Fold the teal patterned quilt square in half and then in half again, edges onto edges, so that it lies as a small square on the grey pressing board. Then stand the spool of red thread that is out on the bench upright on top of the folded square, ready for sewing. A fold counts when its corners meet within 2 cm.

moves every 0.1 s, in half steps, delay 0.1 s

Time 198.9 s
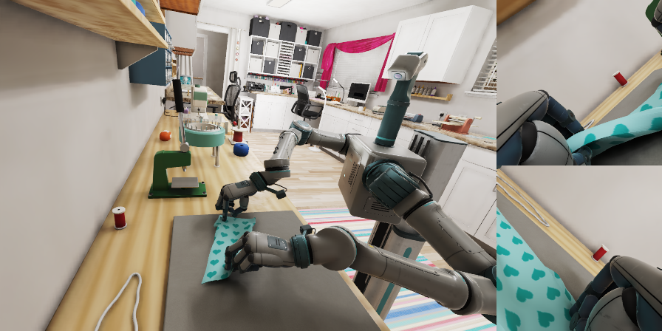C523 R494603391472596491410471469000t522545580i518550619m506536587r492531578l480532571e561551485 L502597342439579501579561499005t516460620i523439623m506441622r492471572l483470563e635585325

Lr500500498l500499501
Lr500499499l500499503
Lt499501500r500499501l500499504
R499502502 Lr500499502l500499504
R499502504 Li501500500r500499502l500499504
R498504506 Lt500501501r500500502
R500502506
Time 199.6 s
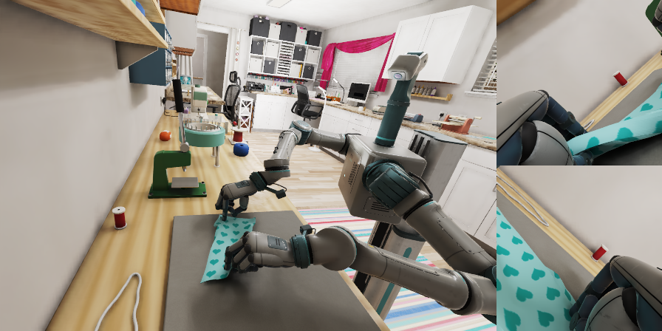C523 R493603391472596491410471469000t522545580i518549619m506536587r492531578l480532571e561551485 L502597342439579501579561499008t515462621i523439623m506440623r492469574l483468566e635585325

R500502508 Ll500500502
R499502510
R499502510 Lr499500500
R500502506i499500500
hold
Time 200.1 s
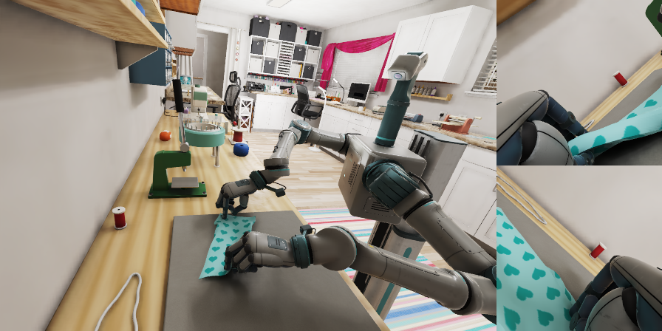C523 R493603394472596491410471469000t522545580i518550619m506536587r492531578l480532571e561551487 L502596342439579501579561499009t515463622i524439623m506440623r491470576l482469568e635585325

hold
Ll501499501
L498502499499500504500t500501500m500499500r500499500
L496504499498502506500t500504500i500497500m500496500r500499501l500499502
L496506501500502506500t500508500i500494500m500493500r500499501
L495504503501500504500t500508500i500494500m500493500r500500501
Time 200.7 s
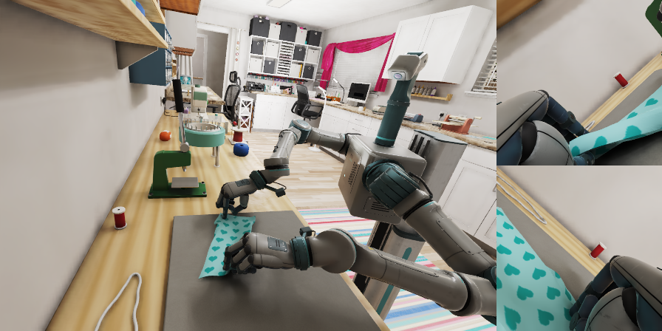C523 R494603394472596491410471469000t522545580i518550619m506536587r492531578l480532571e561551487 L501597342437577502577563498015t515467622i524436623m506437623r491468577l482468569e635587325

L498502506t500506500
L499502510499500502500l501500501
L500502513
L500500515
L498500514l500500501
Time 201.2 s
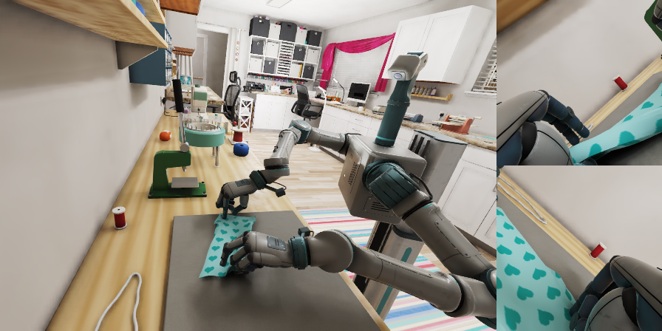C523 R494603394472596491410471469000t522545580i518550619m506536587r492531578l480532571e561551487 L501597344436576501576565498025t515472622i524432623m506432623r491469578l482468570e635589326

Ri500499500 L495500511
hold
hold
hold
L502494501500500508500
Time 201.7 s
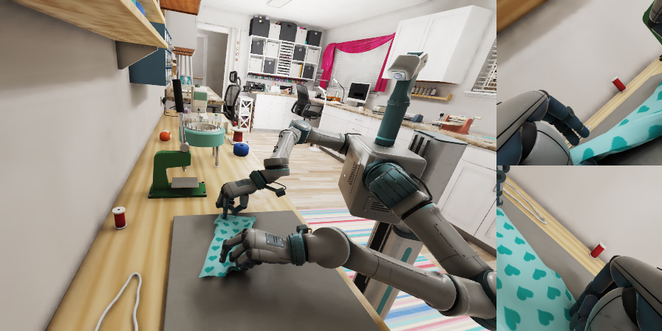C523 R494603394472596491410471469000t522545580i518550619m506536587r492531578l480532571e561551487 L500597346436576501576564498025t515472622i524432623m506432623r491469578l482468570e634590326

L504488501501498517500
L506484502502498520500
L504484501500500519500
L502492501501500511500
hold
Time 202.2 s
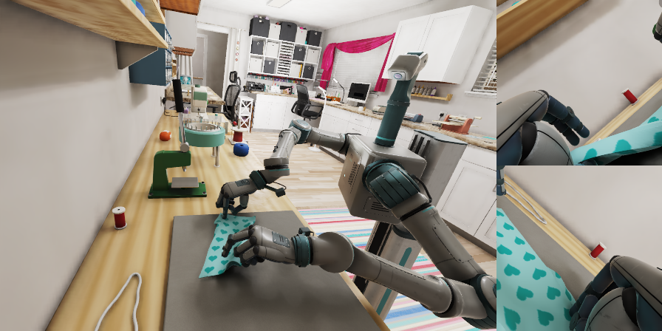C523 R493603394472596491410471469000t522545580i518550619m506536587r492531578l480532571e561551487 L501594346425566501566575499025t515472622i524432623m506432623r491469578l482468570e637598331

L500500500
hold
Lt500495500i500503500m500504500
L500502500
L502504499t500495500i500503500m500504500
L502504499t500496500i500504500m500504500
L502504501t500496500m500504500
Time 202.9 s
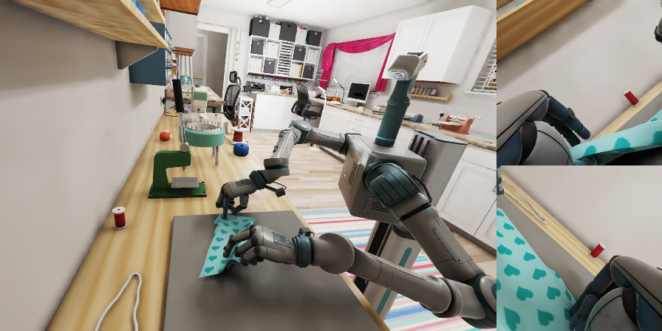C523 R493603394472596491410471469000t522545580i518550619m506536587r492531578l480532571e561551487 L501594346425566501566575499017t515468622i524436623m506436623r491469578l482468570e638598332

L502504501t500496500i500504499m500504500
L502504499t500496500i500504499m500504500
L504504499t500496500m500504500
Lt500496500i499500500m500504500
L502502501t500496500i500499500m500504500
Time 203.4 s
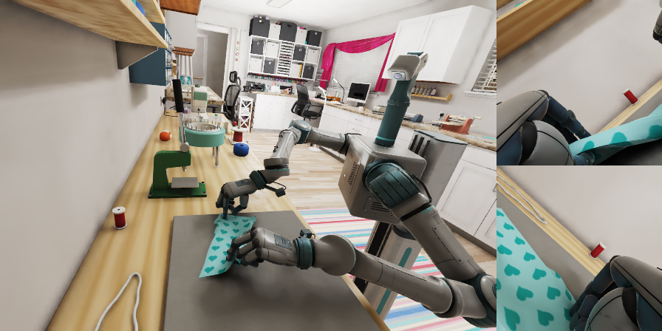C523 R493603394472596491410471469000t522545580i518550619m506536587r492531578l480532571e561551487 L502595346425566501566575499005t515462622i524441622m506443623r491469578l482468570e639598332

Lt500496500m500504500
Lt500495500m500505500
Lt500495500i500498501m500506500
Lt500494499i500495501m500507499
Lt500496498i500497500m500504498
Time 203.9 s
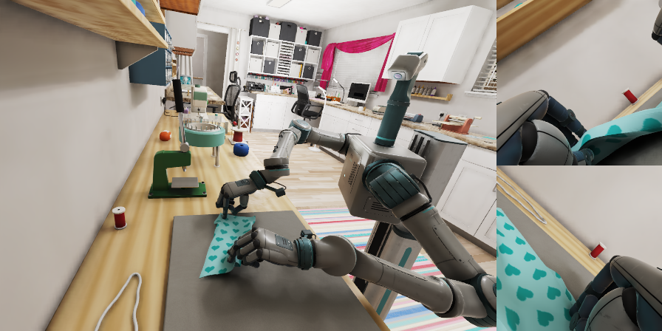C523 R493603394472596491410471469000t522545580i518550619m506536587r492531578l480532571e561551487 L503595346425566501566575499003t515460624i524438623m507445625r491469578l482468570e639598332

Lt501488495i499503499m499508496r500501498l501500499
Lt502481492i499508498m498512494r500501496l502501496
Lt502478490i499510498m498514493
Lr500501496l502501496
Lr500501496l502500496
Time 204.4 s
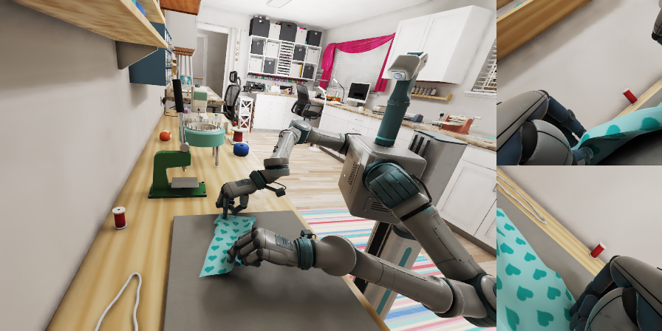C523 R493603394472596491410471469000t522545580i518550619m506536587r492531578l480532571e561551487 L502595346425566501566575499000t515458623i524440622m506445625r491469575l483469567e639598332

Lr500501496l501501496
L498498499r500501496l501501496
L494484500499500496500r500501496l501501496
L489470501499500491500r500501496
L485464502499500489500r500501496
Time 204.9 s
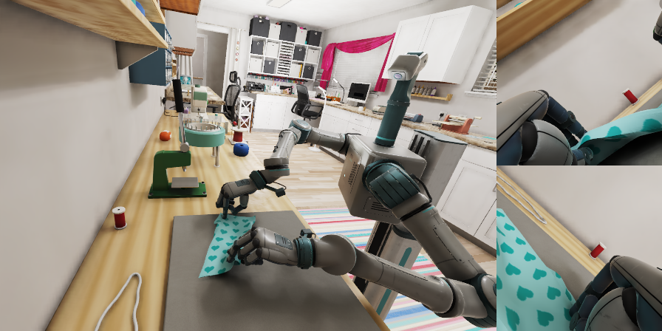C523 R493603394472596491410471469000t522545580i518550619m506536587r492531578l480532571e561551487 L502593346427568501568573499000t515458623i524441622m506445625r492471570l484470560e636595330

L485464502500500487500r500501496l500499499
L484464504499500489500r500500496
L484464504499500489500r500500496l500499499
L484466504499500489500l500499499
L482464505499500489500r500500497
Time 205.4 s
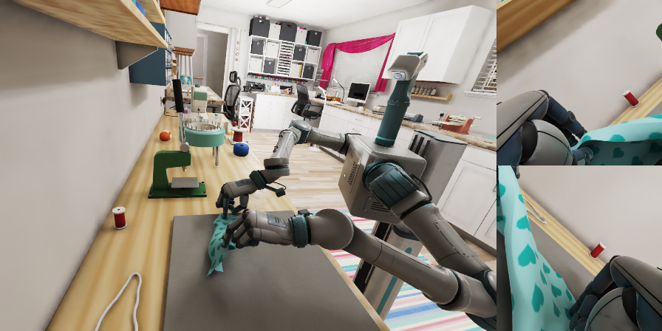C523 R493603394472596491410471469000t522545580i518550619m506536587r492531578l480532571e561551487 L498583347434575501575566498000t515458623i524441622m506445625r492472566l483469557e628586323

Ri499500500 L482466505499500491500
L484470504500500492500r500499497
L491482501
hold
hold
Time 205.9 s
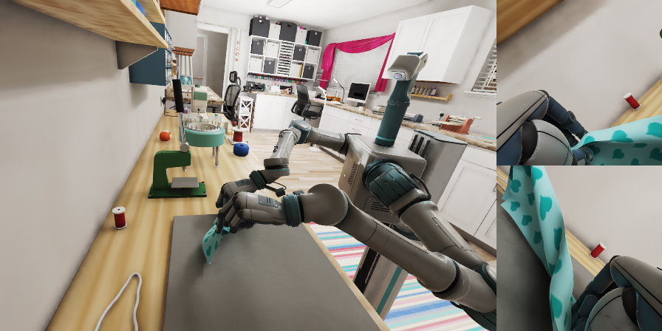C523 R493603394472596491410471469000t522545580i518550619m506536587r492531578l480532571e561550487 L494576348439579501579561498000t515458623i524441622m506445625r492471564l483469556e621582320

Ri500499500
L500500500
hold
hold
hold
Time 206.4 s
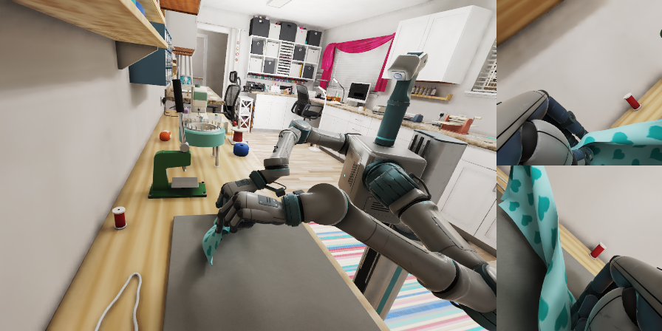C523 R493603394472596491410471469000t522545580i518550619m506536587r492531578l480532571e561551487 L494576348439579501579561498000t515458623i524441622m506445625r492471564l483469556e621582320

hold
hold
hold
hold
hold
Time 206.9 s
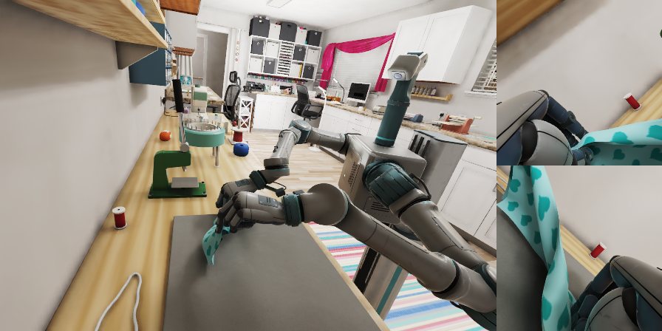C523 R493603394472596491410471469000t522545580i518550619m506536587r492531578l480532571e561551487 L494576348439579501579561498000t515458623i524441622m506445625r492471564l483469556e622582320

Ri500498499
hold
hold
hold
hold
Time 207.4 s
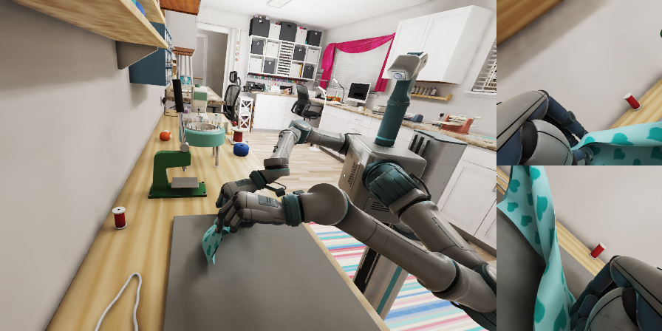C523 R493603394472596491410471469000t522545580i518550619m506536587r492531578l480532571e561551487 L494576348439579501579561498000t515458623i524441622m506445625r492471564l483469556e622582320

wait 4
Ri500498499
hold
hold
Ri500498499
hold
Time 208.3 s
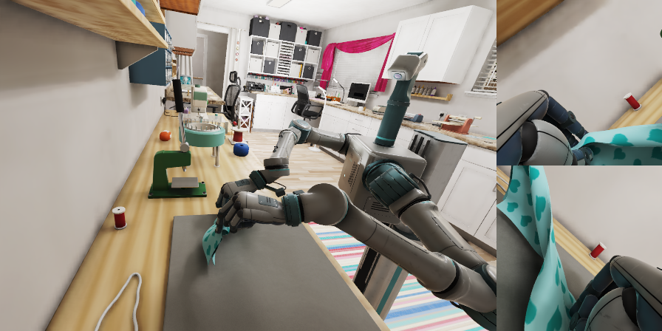C523 R493603394472596491410471469000t522545580i518549618m506536587r492531578l480532571e561551487 L494576348439579501579561498000t515458623i524441622m506445625r492471564l483469556e622582320

Ri500497499
Ri501496498
Ri501495498
Ri501494497
Ri501495498
Ri501495498
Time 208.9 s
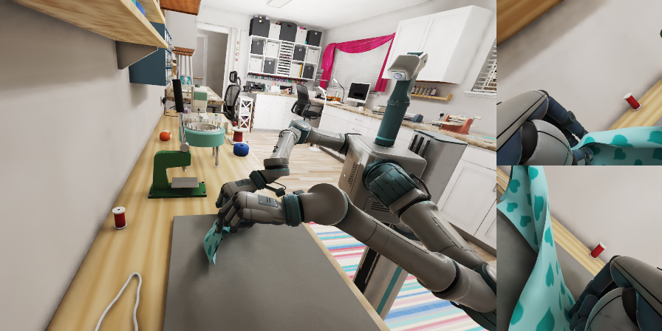C523 R493603394472596491410471469000t522545580i519545617m506536587r492531578l480532571e561551487 L494576348439579501579561498000t515458623i524441622m506445625r492471564l483469556e622582320

Ri501496498
hold
Ri500497499
Ri500497499
Ri500498499
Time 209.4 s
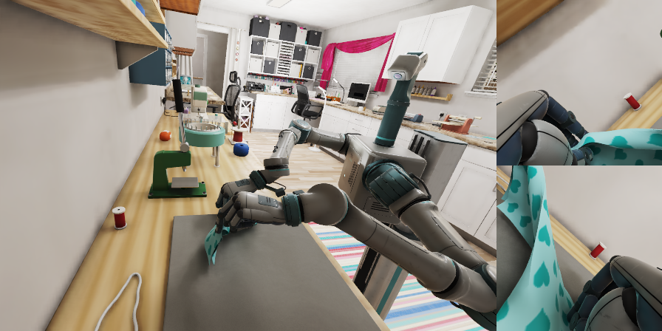C523 R493603394472596491410471469000t522544580i520540615m506536587r492531578l480532571e561551487 L494576348439579501579561498000t515458623i524441622m506445625r492471564l483469556e622582320

Ri500497498
Ri500498499
Ri500499500
hold
Ri500497499
Ri500497498
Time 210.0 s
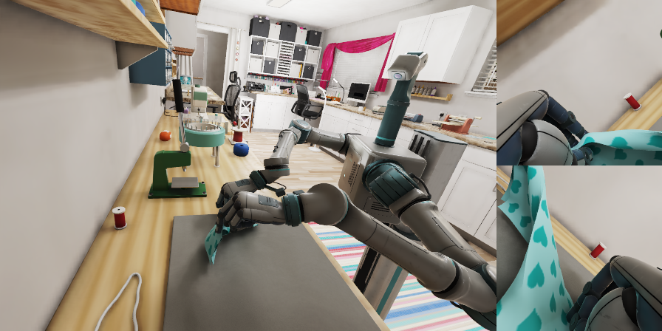C523 R494603394472596491410471469000t521544580i520541616m506536586r492531578l480532571e561551487 L494576348439579501579561498000t515458623i524441622m506445625r492471564l483469556e622582320

L500500500
Ri500498499
Ri498502501
Ri498503501
hold
Ri498502500
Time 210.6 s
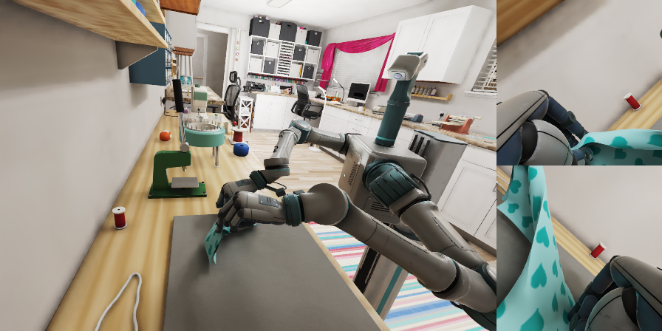C523 R494603394472596491410471469000t521544580i519542616m506536587r492531578l480532571e561551487 L495576348439579501579561498000t515458623i524441622m506445625r492471564l483469556e622582320

Ri498503501
hold
Ri498501500
hold
Ri499499500 L505502497
Ri499499500 L518504495
Ri499498499 L526504496498500499500
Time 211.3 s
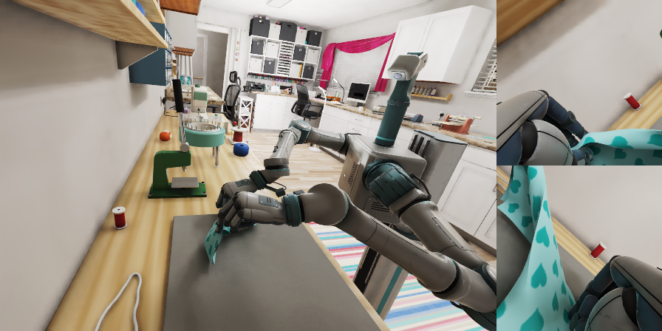C523 R494603394472596491410471469000t521544580i519543616m506536587r492531578l480532571e561551487 L495577347439579501579561498000t515458623i524441622m506445625r492471564l483469556e624583321

L528504496
L526506496500500500500
Ri499499500 L528508496
L528508496501500502500
Ri500499499 L528508496501500504500
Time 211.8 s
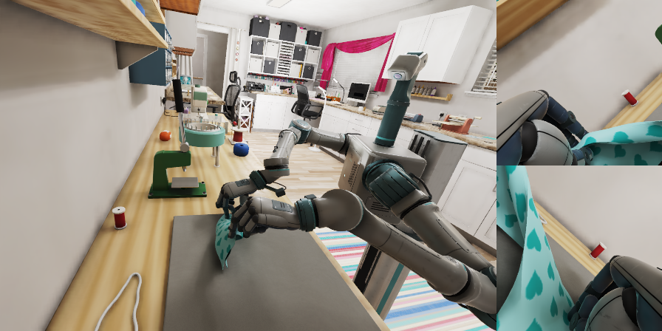C523 R494603394472596491410471469000t521544580i519542616m506536587r492531578l480532571e561551487 L503578346439579501579561498000t515458623i524441622m506445625r492471564l483469556e632586324

L520506496
Ri499500499 L509504499499500502500
hold
L500500500
Ri499500501
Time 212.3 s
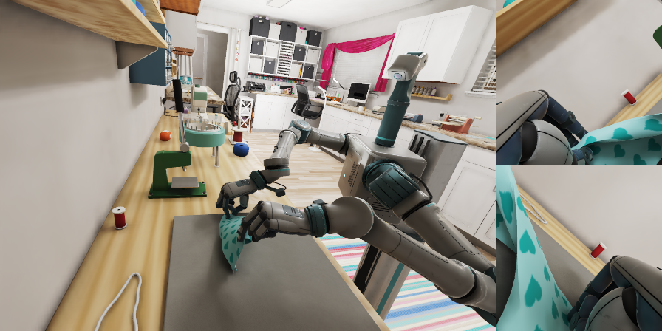C523 R494603394472596491410471469000t521544580i520541614m506536587r492531578l480532571e561551487 L507579346437577501577563498000t515458623i524441622m506445625r492471564l483469556e635588326

Ri500499500
hold
hold
hold
hold
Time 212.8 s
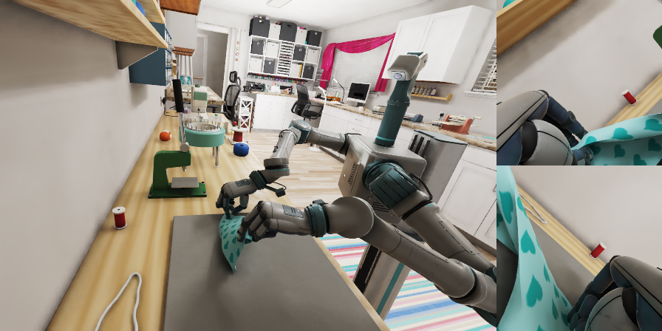C523 R494603394472596491410471469000t521544580i520540614m506536587r492531578l480532571e561551487 L507579346437578501578563498000t515458623i524441622m506445625r492471564l483469556e635588326

hold
hold
hold
hold
Ri499501500
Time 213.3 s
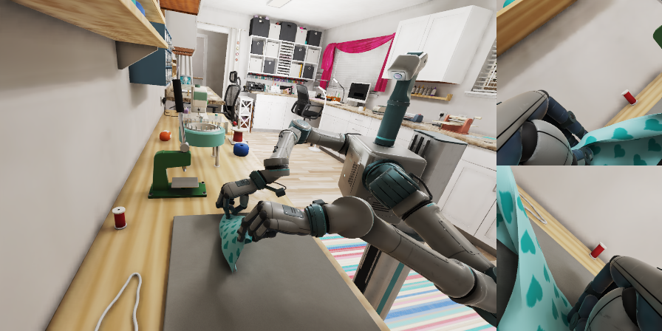C523 R494603394472596491410471469000t521544580i520540614m506536587r492531578l480532571e561551487 L507579346437578501578563498000t515458623i524441622m506445625r492471564l483469556e635588326

hold
hold
hold
Ri500499500
L499500498
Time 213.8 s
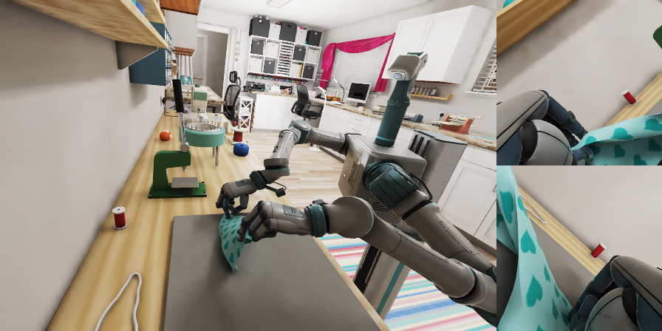C523 R494603394472596491410471469000t521544580i520540614m506536587r492531578l480532571e561551487 L507579346437578501578563498000t515458623i524441622m506445625r492471564l483469556e635588326

L498502493
Ri500499500 L499504489
L500504487501500498500
L499504489
L499504489
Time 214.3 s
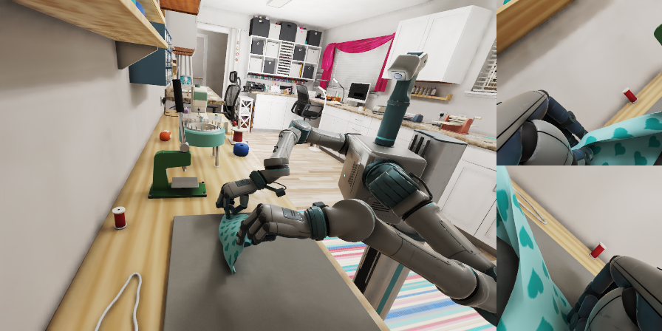C523 R494603394472596491410471469000t521544580i520540615m506536587r492531578l480532571e561551487 L506580344437578501578563498000t515458623i524441622m506445625r492471564l483469556e636587326

Ri499500500 L497504489502500501500
L497502489
Ri499501500 L498502493
Ri499501500
Ri499501500
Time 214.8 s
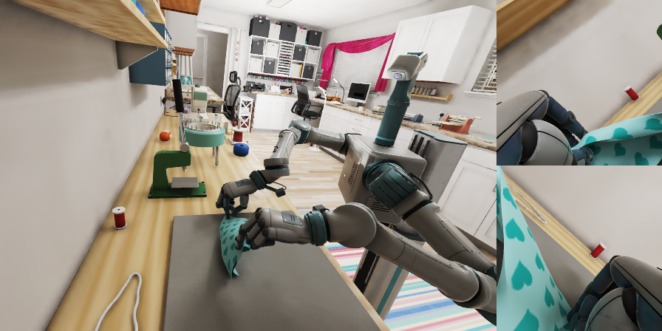C523 R494603394472596491410471469000t521544580i519541615m506536587r492531578l480532571e561551487 L506581342437578502578563499000t515458623i524441622m506445625r492471564l483469556e636587326

Ri499502501
hold
Ri499501501
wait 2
R499482504i499501500
R501462509
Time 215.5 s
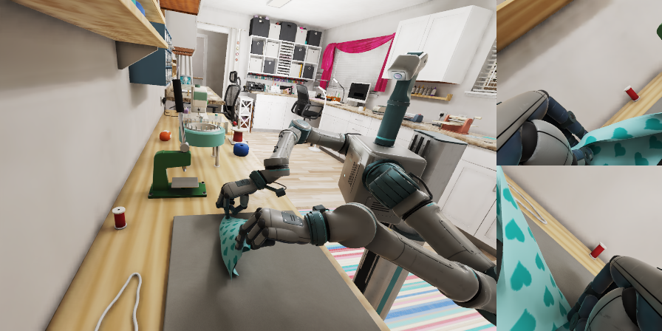C523 R494603394472596491410471469000t521544580i519542616m506536587r492531578l480532571e561550488 L506581342437578501578563499000t515458623i524441622m506445625r492471564l483469556e636587326

R507452519i498504502
R514454529i498506503 L502502499
R520464537500502500500i499506503 L506508494
R525472543 L510514488499500502500
R526478546500504500500 L512518487501500504500
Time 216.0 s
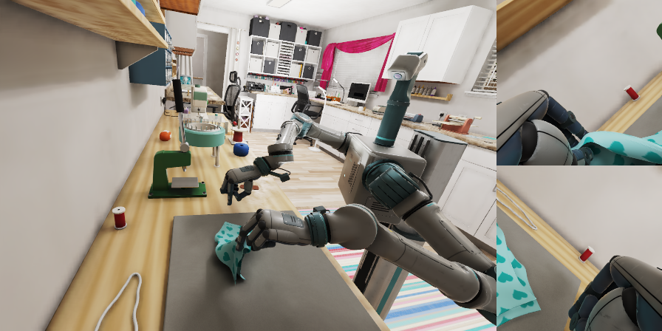C523 R497592401472596491409470470000t521544580i518549619m506536587r492531578l480532571e563542497 L507582341437578501578563499000t515458623i524441622m506445625r492471564l483469556e638588327

R526478546e511484547 L514520488500500506500
R525480547501504498500 L514522488500500506500
R526482546 L512522487500500506500
R522484538500502500500 L512522489500500508500
R517486532502502501500 L514524490500500508500e527498514
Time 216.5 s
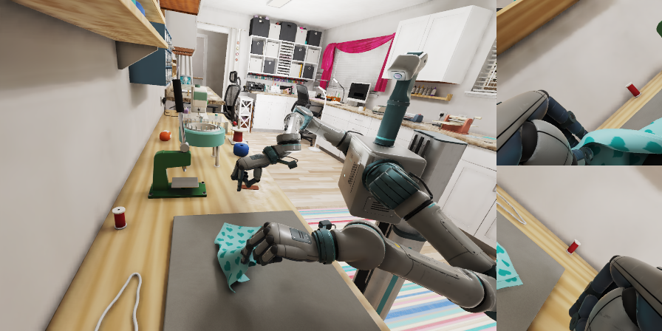C523 R504586413472595491409470472000t521544580i518549619m506536587r492531578l480532571e566537509 L510587337433574501574567499000t515458623i524441622m506445625r492471564l483469556e645591332

R509492519 L513524491501502509500e528486511
L513524491501502511500e526484510
R501500498 L511524491501500511500e525482508
L511522493500500508500e520478504
L507512496e512484502
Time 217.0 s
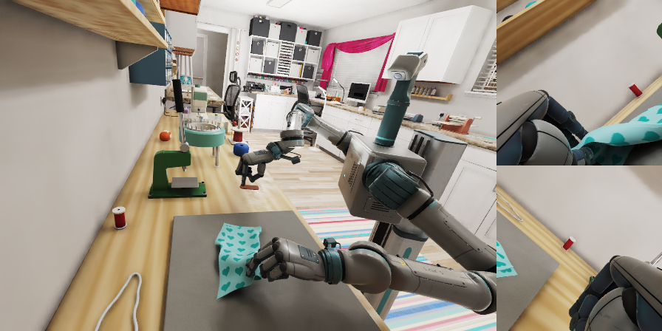C523 R506585417471596492408470473000t521544580i518549619m506536587r492531578l480532571e567536511 L513594335426567502567574498000t515458623i524441622m506445625r492471564l483469556e651586334

Le504496501
Le504498499
hold
L500500500
hold
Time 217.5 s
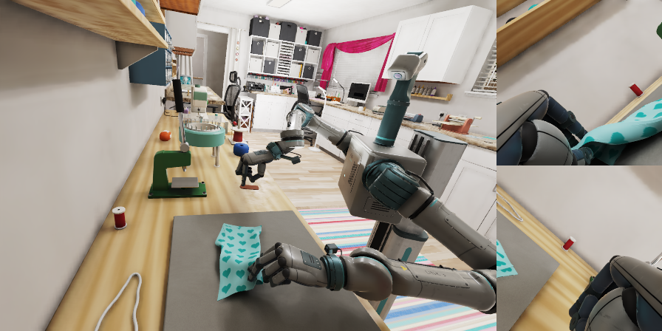C523 R506585417471596492408470473000t521544580i518549619m506536587r492531578l480532571e567536511 L514595334425567502567575498000t515458623i524441622m506445625r492471564l483469556e652585334

R501500502
R505496510500498500500 L500496500496504501500
R509492519500494500500 L500494500492508500500
R511488524498494499500 L501492498489510497500
R515488527498492499500 L499492502487510496500e477352474
